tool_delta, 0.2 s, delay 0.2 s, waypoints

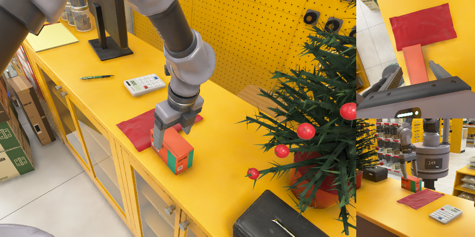R 2 500 473, -12 98 16, 80 -1 60, 85. Camera 1580, 2 68 74, 100 -4 0

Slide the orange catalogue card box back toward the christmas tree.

R524462416501489500500
